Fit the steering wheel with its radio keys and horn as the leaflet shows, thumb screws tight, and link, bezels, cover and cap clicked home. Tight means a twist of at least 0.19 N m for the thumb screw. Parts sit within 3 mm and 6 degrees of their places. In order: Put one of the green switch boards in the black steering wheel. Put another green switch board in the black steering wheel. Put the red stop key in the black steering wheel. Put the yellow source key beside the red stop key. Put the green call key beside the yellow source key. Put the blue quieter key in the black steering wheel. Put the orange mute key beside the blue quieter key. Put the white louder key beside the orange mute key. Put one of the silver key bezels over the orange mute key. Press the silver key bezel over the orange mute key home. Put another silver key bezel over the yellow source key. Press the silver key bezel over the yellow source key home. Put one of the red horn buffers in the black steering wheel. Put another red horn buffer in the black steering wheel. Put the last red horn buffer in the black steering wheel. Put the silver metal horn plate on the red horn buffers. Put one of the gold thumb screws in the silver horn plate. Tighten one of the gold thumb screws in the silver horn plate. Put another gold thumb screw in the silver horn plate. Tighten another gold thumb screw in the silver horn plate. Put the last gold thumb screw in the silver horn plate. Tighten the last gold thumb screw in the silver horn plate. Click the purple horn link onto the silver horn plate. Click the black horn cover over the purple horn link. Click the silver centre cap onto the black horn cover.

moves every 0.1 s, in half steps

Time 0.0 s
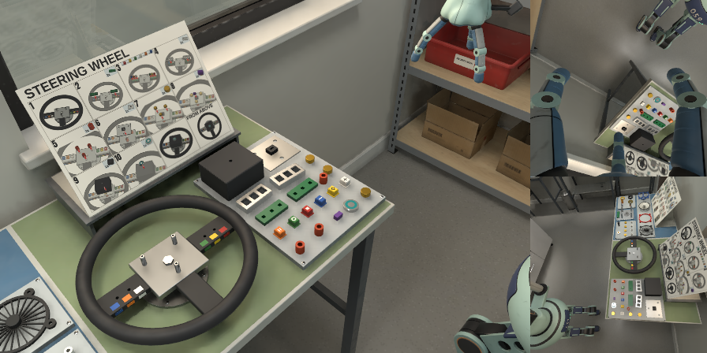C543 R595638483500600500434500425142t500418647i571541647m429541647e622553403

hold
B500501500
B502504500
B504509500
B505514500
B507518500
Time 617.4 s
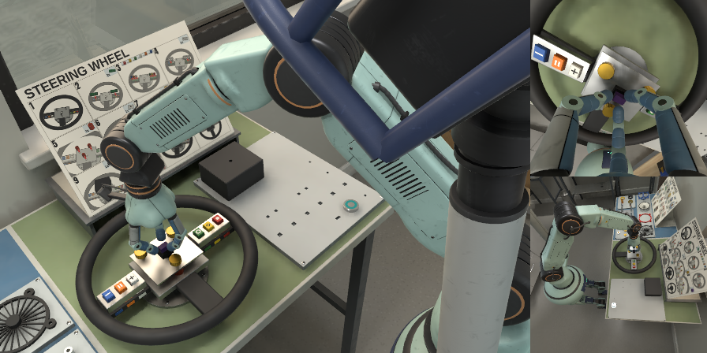C543 R439684399500600500572500570021t500482647i516509646m484509647e510576375

R501476504t500494500i505503500m495503500
R507480516500490500500t500482500i515509500m485509500
R512490527500480500500t500473500i525514500m475515500
R517496539500472500500t500467500i532518500m469518500
R520498547500468500500t500463500i534520500m466520500
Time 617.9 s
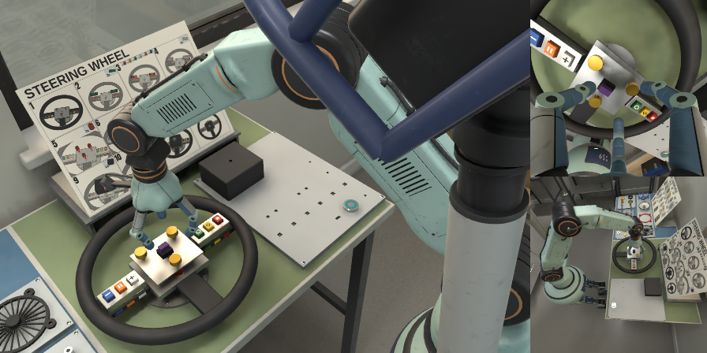C543 R442681406500600500560500580084t500449647i543525647m457525648e512575377

R521500549500466500500t500464500i532519500m468519499
R521500552500466500500t500478500i522513499m477513499
R521498552500466500500t500488499i512507499
R521498552501466499500t500495499
R521500552501466499500
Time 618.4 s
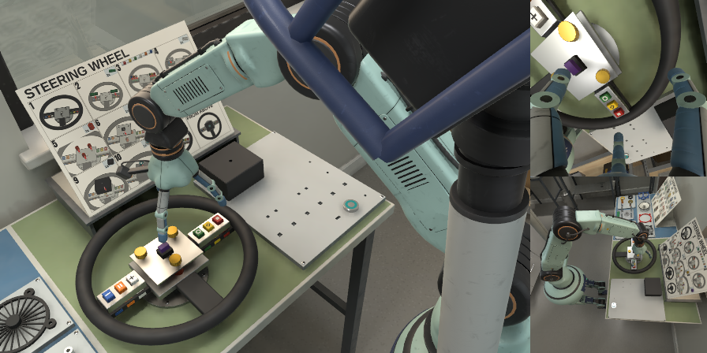C543 R448680420500600500531500595142t500418647i571541647m428541647e515575382

R522500550500466500500t500499500
R524498552500466500500
R521498552500466500500
R519500550500466500500
R524500552501466499500
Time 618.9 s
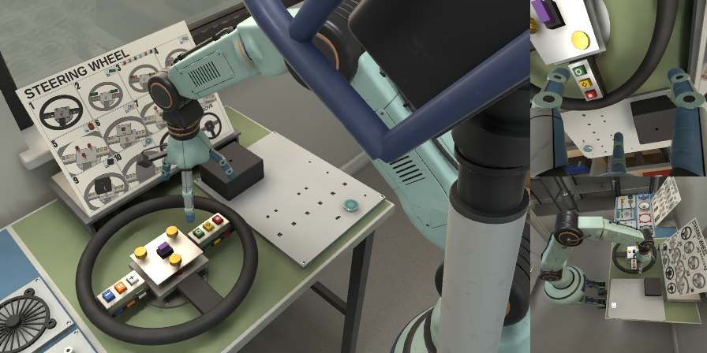C543 R454680434500600500499500600142t500418647i571541647m428541647e516577388

R524500552501466499500
R522500550500466500500
R522500550500466500500
R522500550500466500500
R521498552500466500500
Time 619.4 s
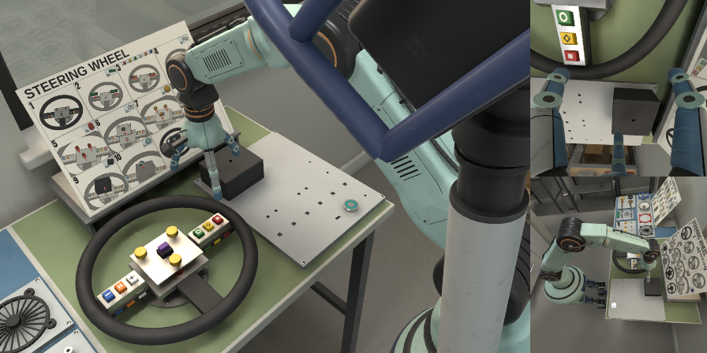C543 R460680447500600500467500594142t500418647i571541647m428541647e518580394

R522498553501466499500
R522500550501466499500
R522502550500466500500
R522500550500468500500
R521504549500468500500
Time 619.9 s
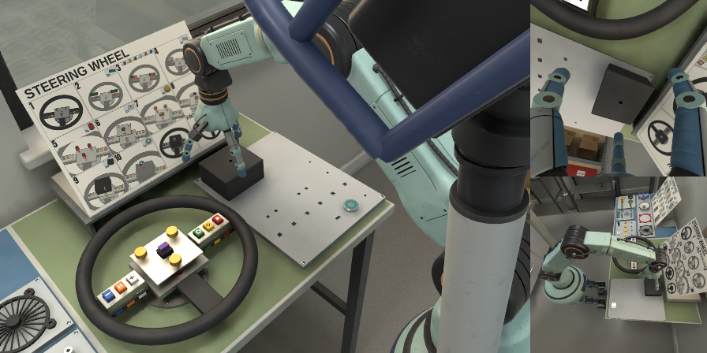C543 R466680461500600500439500579142t500418647i571541647m428541647e520584401

R517514542500476500500
R516526537501484499500
R512532527
R509532522501498501500
R505524514
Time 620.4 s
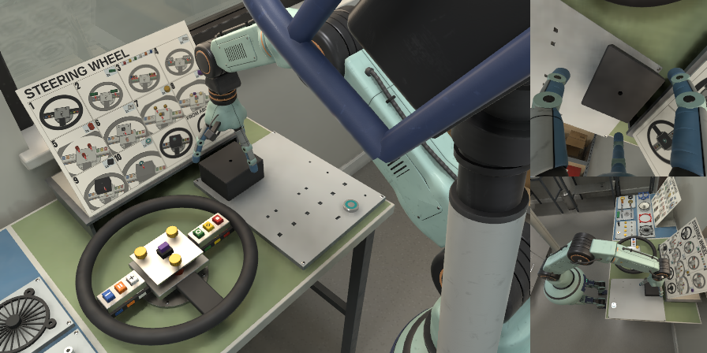C543 R469687469500600500431500573142t500418647i571541647m428541647e520590407

R503516509
R501508504
hold
hold
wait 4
R497500500
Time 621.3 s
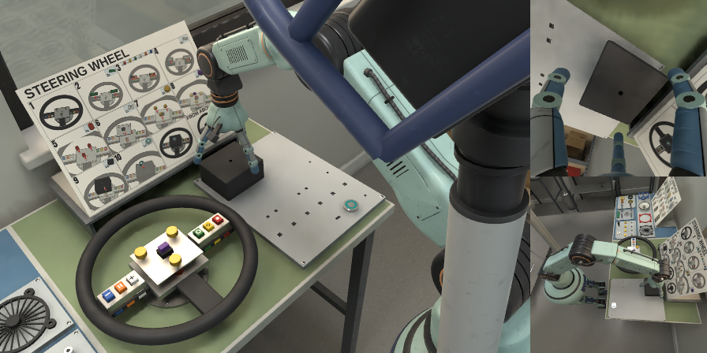C543 R470688470500600500431500573142t500418647i571541647m428541647e519591408

R494502500
R490504501
R490504501500498500500
R494506500
R497508500
